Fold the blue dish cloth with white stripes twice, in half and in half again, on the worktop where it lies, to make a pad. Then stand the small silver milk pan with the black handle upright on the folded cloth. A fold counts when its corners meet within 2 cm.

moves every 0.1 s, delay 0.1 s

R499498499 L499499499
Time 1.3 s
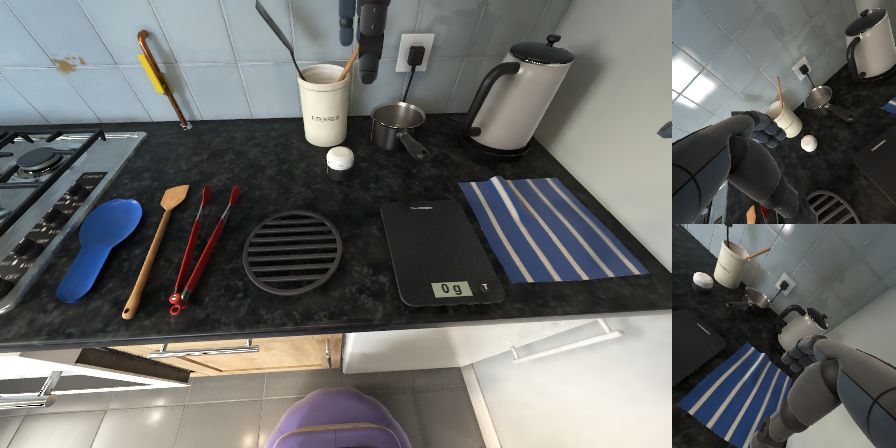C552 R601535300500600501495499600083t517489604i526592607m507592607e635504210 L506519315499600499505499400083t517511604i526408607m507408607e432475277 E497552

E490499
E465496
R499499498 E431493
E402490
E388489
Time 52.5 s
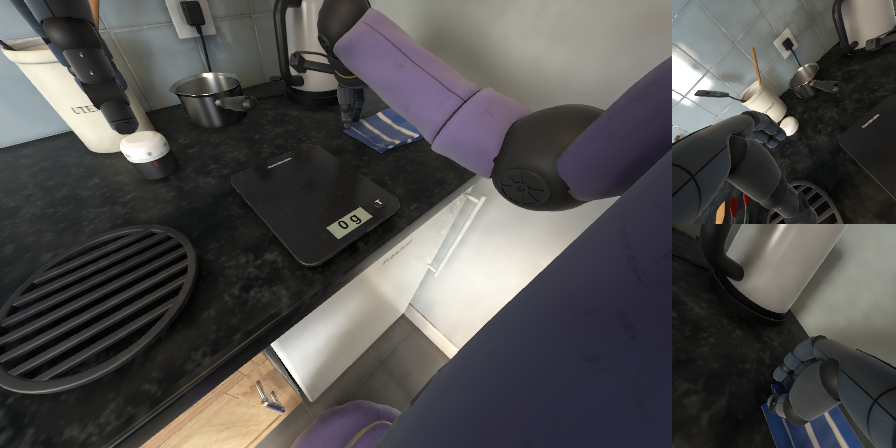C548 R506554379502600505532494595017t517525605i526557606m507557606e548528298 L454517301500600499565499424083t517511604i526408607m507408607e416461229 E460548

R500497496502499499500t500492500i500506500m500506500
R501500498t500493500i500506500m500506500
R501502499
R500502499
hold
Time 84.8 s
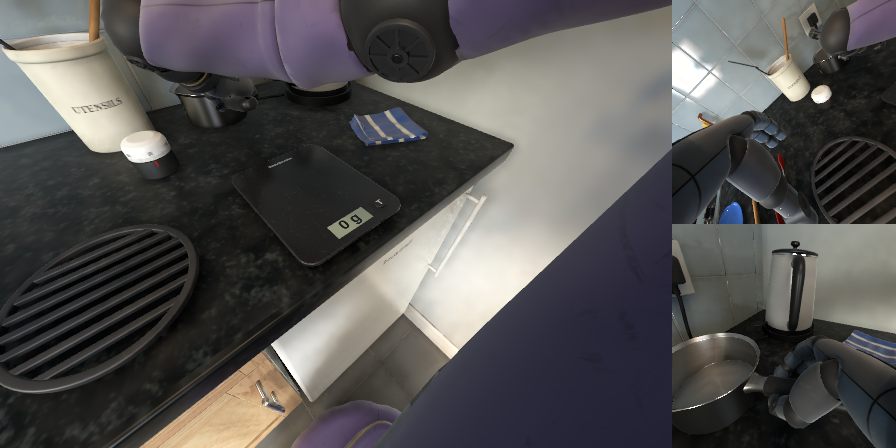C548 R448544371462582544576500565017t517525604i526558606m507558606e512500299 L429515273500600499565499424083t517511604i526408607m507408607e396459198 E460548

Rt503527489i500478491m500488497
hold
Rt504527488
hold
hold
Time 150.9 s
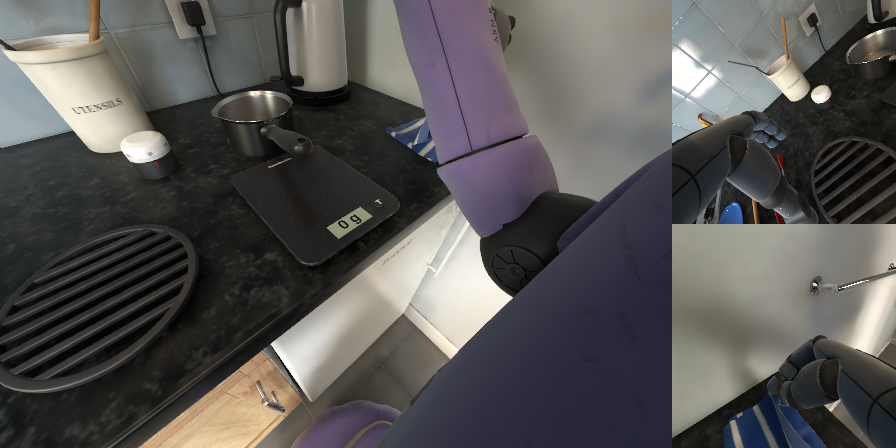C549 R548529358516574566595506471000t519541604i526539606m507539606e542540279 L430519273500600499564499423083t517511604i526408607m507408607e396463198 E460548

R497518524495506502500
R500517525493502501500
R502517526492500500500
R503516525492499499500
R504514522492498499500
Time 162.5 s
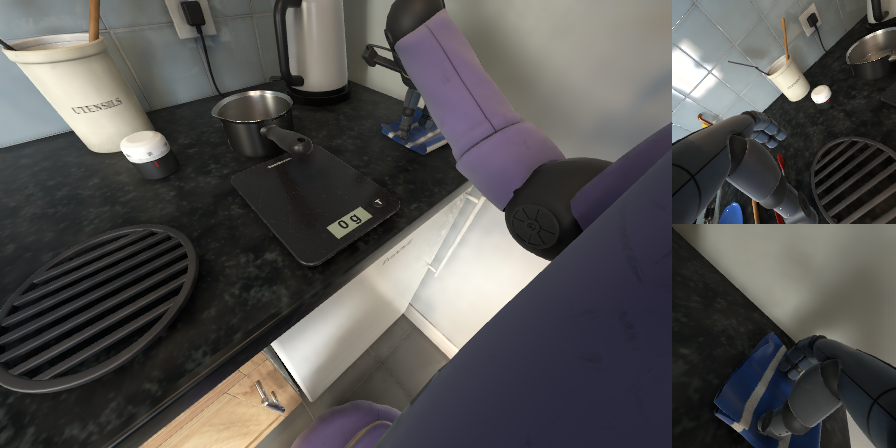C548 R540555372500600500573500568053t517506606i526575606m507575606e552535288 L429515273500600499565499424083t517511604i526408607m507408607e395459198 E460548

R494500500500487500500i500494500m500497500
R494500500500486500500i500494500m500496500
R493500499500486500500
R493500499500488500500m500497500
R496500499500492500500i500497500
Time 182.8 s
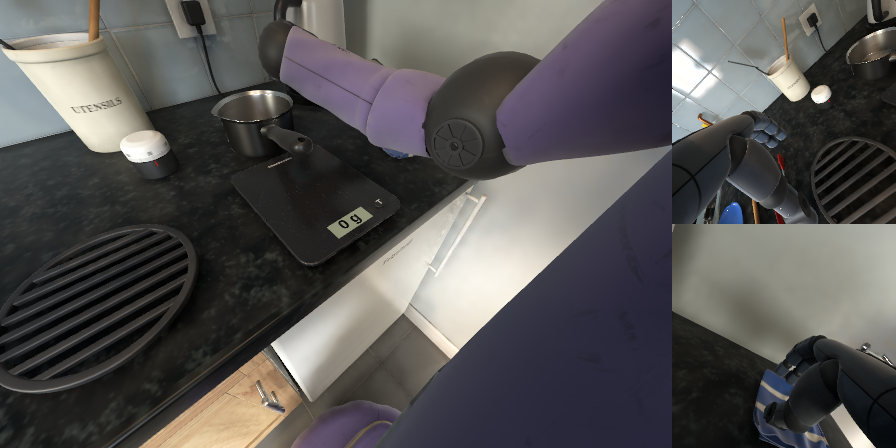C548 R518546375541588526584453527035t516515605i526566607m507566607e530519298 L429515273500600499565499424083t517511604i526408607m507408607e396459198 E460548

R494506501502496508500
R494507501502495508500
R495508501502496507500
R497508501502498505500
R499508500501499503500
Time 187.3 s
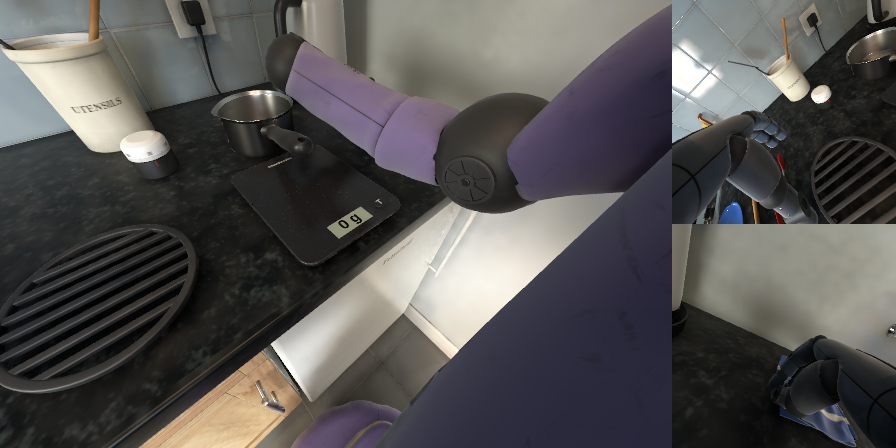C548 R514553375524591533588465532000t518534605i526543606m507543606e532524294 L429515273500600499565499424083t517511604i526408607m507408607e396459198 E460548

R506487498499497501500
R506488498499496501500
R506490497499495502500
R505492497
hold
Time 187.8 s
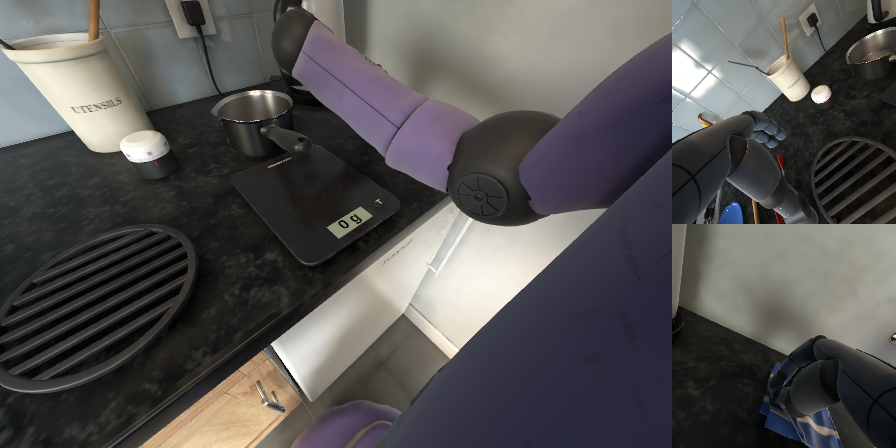C548 R516547374520592533587468538000t518534605i526543606m507543606e536527292 L429515273500600499565499424083t517511604i526408607m507408607e395459198 E460548

hold
R501497499
R505492498500499500500
R509488496500498500500
R510489494500496501500
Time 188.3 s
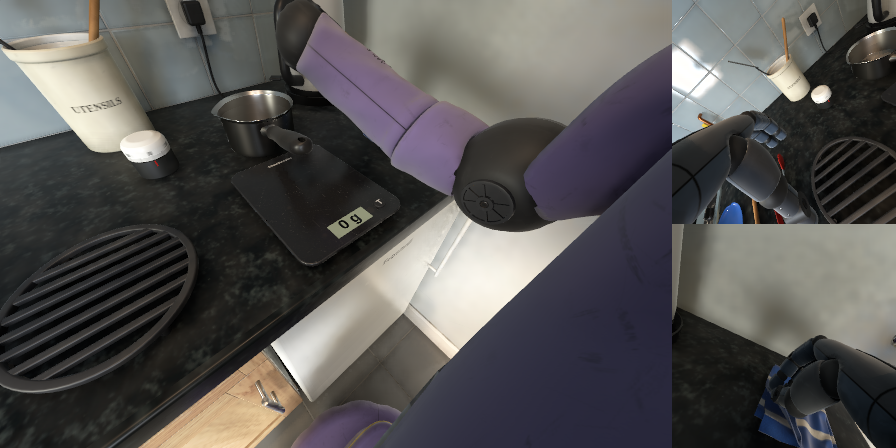C548 R517545373520592533586468539000t518534605i526543606m507543606e537528292 L429515273500600499565499424083t517511604i526408607m507408607e396459198 E460548

R509493493499495501500
R508495493499494501500
R507496493499494501500
R507497493499494502500e514506496
R506499494500494502500
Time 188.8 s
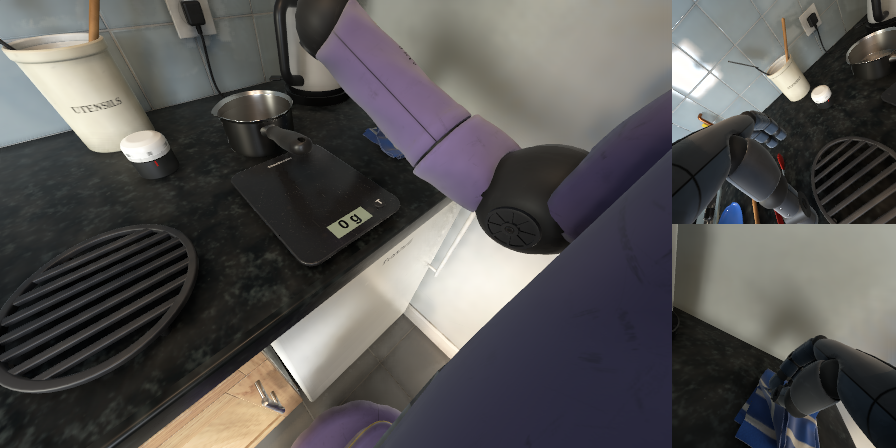C548 R521542371516593533583470546000t518534605i526543606m507543606e543532289 L429515273500600499565499424083t517511604i526408607m507408607e395459198 E460548

R504499496500496501500
hold
hold
R500499499
hold
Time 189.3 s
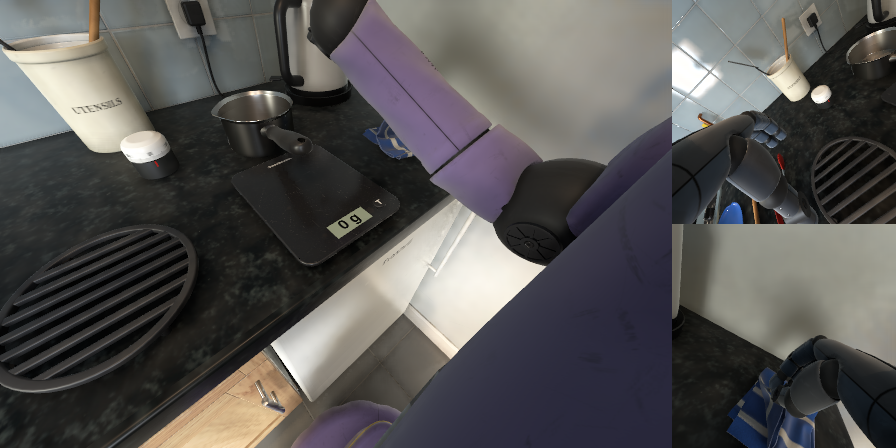C548 R523542369511594533580472552000t518534605i526543606m507543606e547534288 L429515273500600499565499424083t517511604i526408607m507408607e395459198 E460548

hold
R504498497
R507498496500500499500
R508499495500499496500
R507500495500498494500
R506500498500498495500t500507497i500496497m500500499
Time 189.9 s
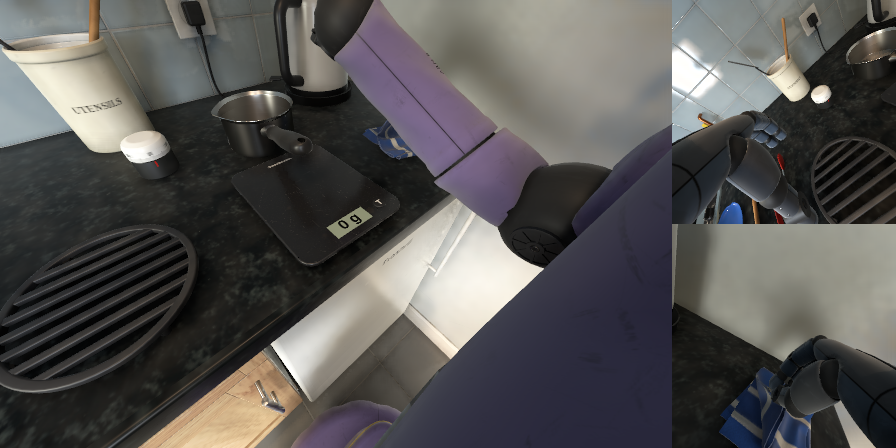C548 R525542368514593533579470553000t518534605i526543606m507543606e549535287 L429515273500600499565499424083t517511604i526408607m507408607e395459198 E460548

R505499501t499499500i500504500m500506501
R505500503500498497500t499487501i500516501m500517501
R506502504500497495500t499492501i500509501m500510501
R505502503t499482501i500517500m500515500
R505502502500499499500t500488500i500511500m500511500
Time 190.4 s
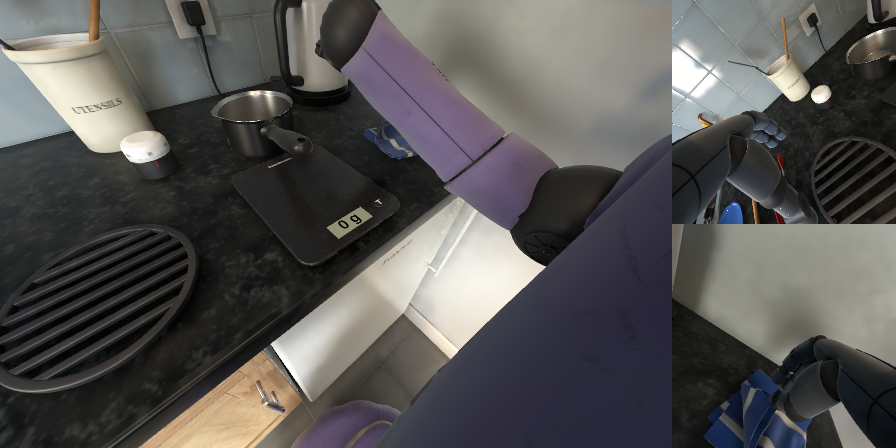C548 R528543369520592534575463556012t517527605i526554607m507554607e552536287 L429515273500600499565499424083t517511604i526408607m507408607e395459198 E460548

Rt500491500
R502499500
hold
hold
R490500503500504501500t500498500i500502500m500502500
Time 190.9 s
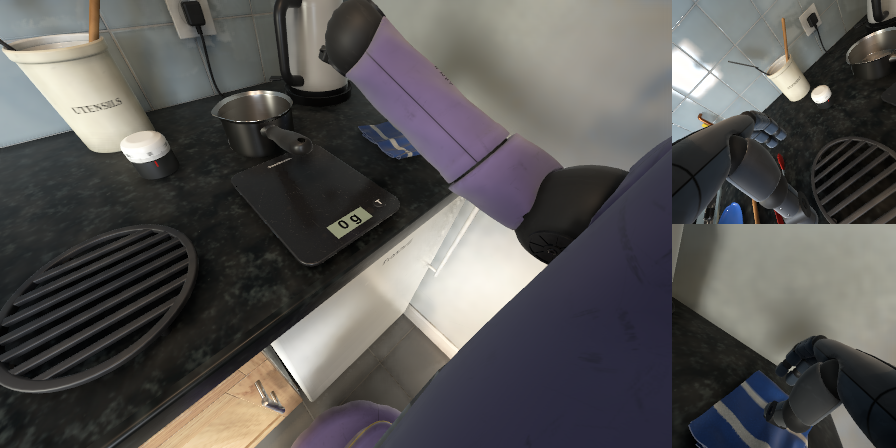C548 R529544370520592534574463556034t517516605i526565607m507565607e553536287 L429515273500600499565499424083t517511604i526408607m507408607e395459198 E460548

R480502506499509501500t500496500i500503500m500503500
R474504508499510501500i500503500m500503500
R474505508499509502500t500496500i500503500m500503500
R477506507500508502500
R481507506500507501500
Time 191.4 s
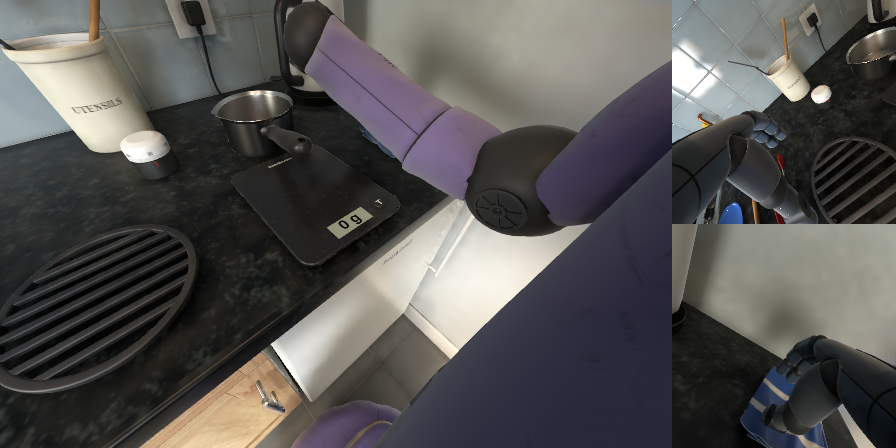C548 R519546373523593530581465546041t516512606i526568607m507568607e540529292 L429515273500600499565499424083t517511604i526408607m507408607e396459198 E460548

R487508505500505501500
R492509504
R497510502
R500508500
R504504500
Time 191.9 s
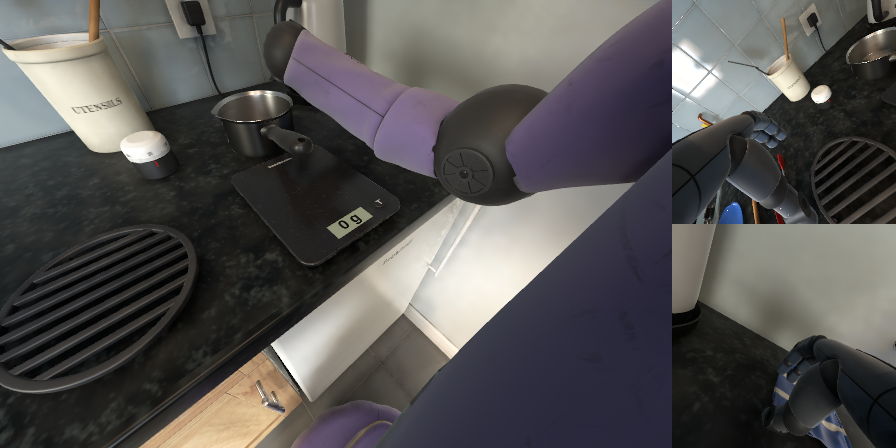C548 R513551375524593528585466540043t516510606i526569607m507569607e532523295 L429515273500600499565499424083t517511604i526408607m507408607e396459198 E460548

R508501500
R510499501
R510498501
R510497500
R509496500499499499500
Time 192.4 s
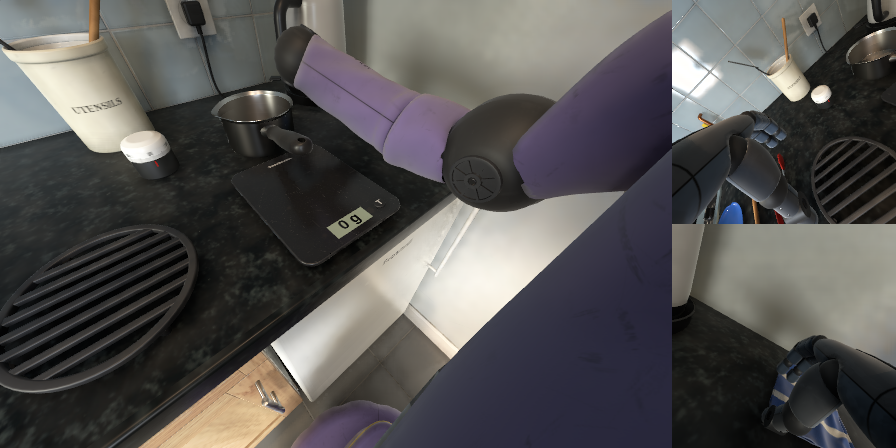C548 R516553376524593528585466540043t516510606i526569607m507569607e534525295 L429515273500600499565499424083t517511604i526408607m507408607e395459198 E460548

R509495501496496496500
R509494501494494494500
R510495500495495496500
R511497498
hold
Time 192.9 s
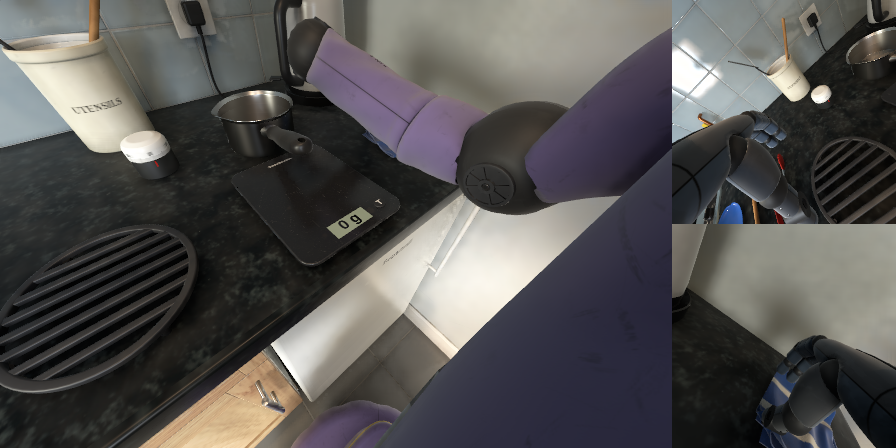C548 R521551377528593523580464549043t516510606i526569607m507569607e538526295 L429515273500600499565499424083t517511604i526408607m507408607e396459198 E460548

R503498499
hold
hold
R497499498t500502500i500499500m500499500
R493500498501501500500t501506500i500496500m500498500
R490501497504504503500t500506500i500495500m500495500
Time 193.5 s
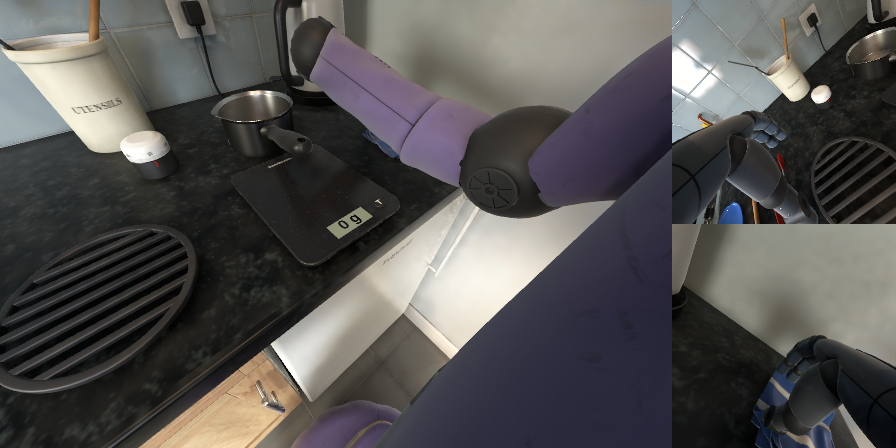C548 R522551377528593523580464549043t516511605i526569607m507569607e539527295 L429515273500600499565499424083t517511604i526408607m507408607e395459198 E460548

R489502496507507506500t500504500i500497500m500499500
R490502495509509506500t500508499i500494499m500497499
R491502495509509503500t500504500i500495500m500495500
R495501496506505501500t500503500
Rt500502500i500496500m500496500
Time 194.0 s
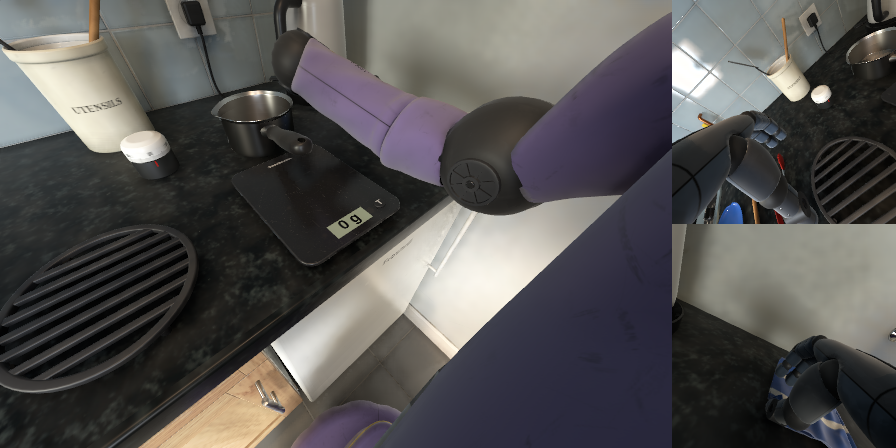C548 R516553375525591532588465533027t517520605i526562606m507562606e534525294 L429515273500600499565499424083t517511604i526408607m507408607e395459198 E460548

Rt500504499i500497499m500499499
Rt500501500i500498500m500498500
Rm500499500
R500498501500496501500m500500501
R499497502500491501500t500499500i500501500m500501500
R499497501500489500500t500498500i500502500m500502500
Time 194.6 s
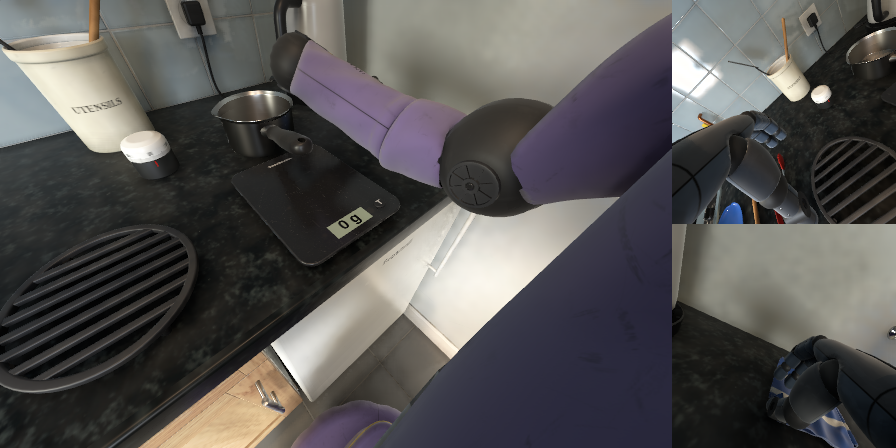C548 R515553375524591533587465534022t517521605i526559606m507559606e534526293 L429515273500600499565499424083t517511604i526408607m507408607e396459198 E460548

R499497500500489500500
R499498500500493500500
R500498499
hold
hold
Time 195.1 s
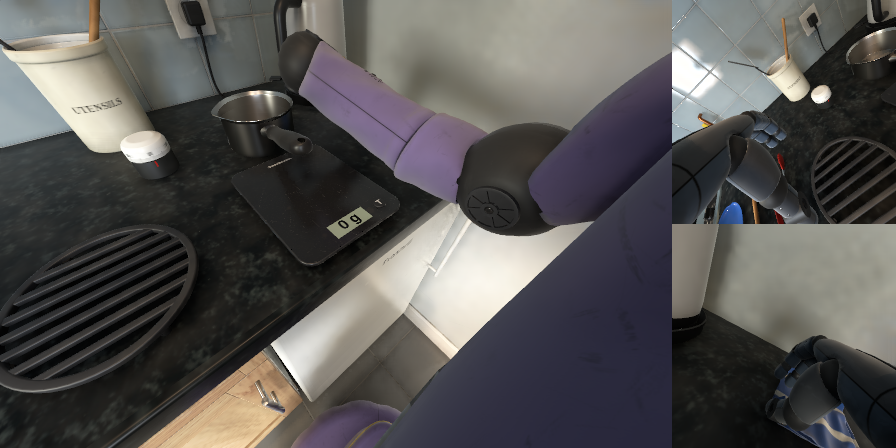C548 R514552376519591536581465546026t517519605i526561606m507561606e538529291 L429515273500600499565499424083t517511604i526408607m507408607e395459198 E460548

R502501499t500501500i500499500m500499500
R503502499t500504500i500497500
R503502498500499500500i500496500m500496500
R501502497t500504500i500495500m500495500
R499501497t500504500i500495500m500495500
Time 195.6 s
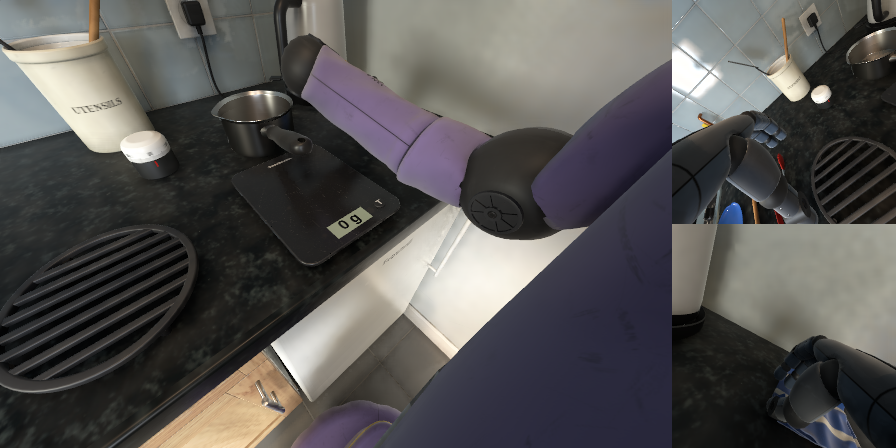C548 R515553376518591536581465547020t517522605i526558606m507558606e539529291 L429515273500600499565499424083t517511604i526408607m507408607e395459198 E460548

R497501497i500495500m500495500
Rt500503500i500495500m500495500
Rt500503500i500495500m500495500
R501498499t500503500i500495500m500495500
Rt500504500i500495500m500495500
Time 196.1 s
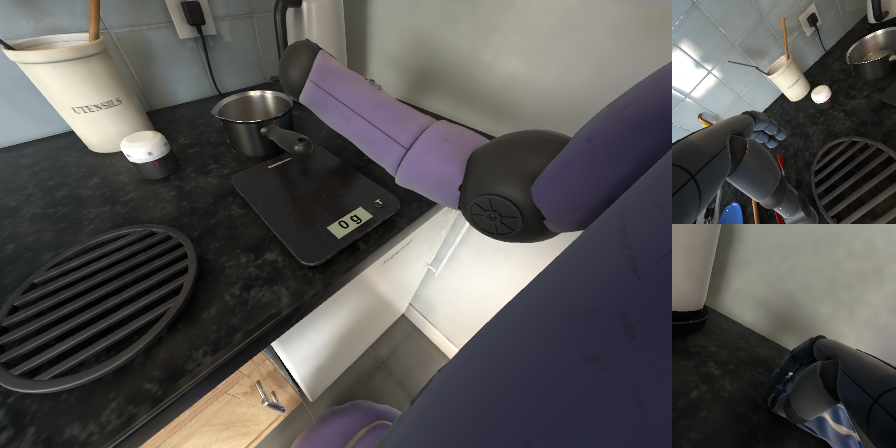C548 R514554375518591536581465547009t517526605i526551606m507551606e538530290 L429515273500600499565499424083t517511604i526408607m507408607e396459198 E460548

Rt500504500i500495500m500495500
R501498499t500504500i500496500m500496500
R502495498t500504500i500495500m500495500
R504492498t500504500i500495500m500495500
R507488498t500504500
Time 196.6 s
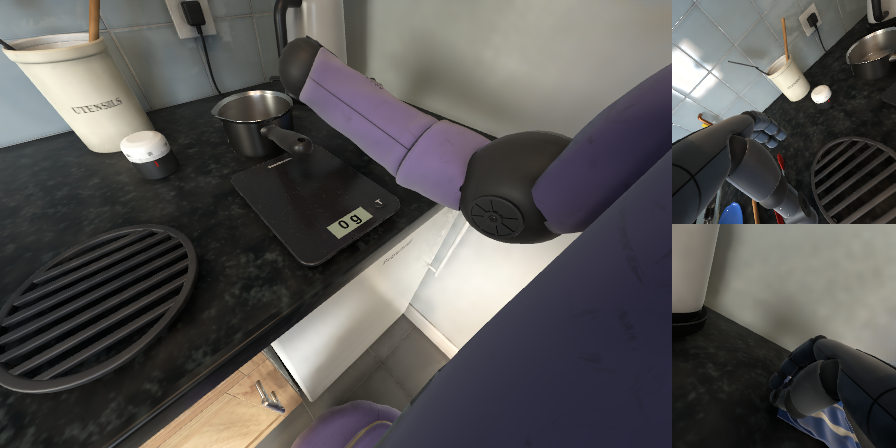C548 R514553375518591536581465547000t517531606i526544607m507544607e538530290 L429515273500600499565499424083t517511604i526408607m507408607e395459198 E460548

R508484497t500506500e507501503
R510482495i500497499m500497499
R510483495t500508499
R507488497t500507497i500495497m500496498
Rt500513495i500491495m500493497
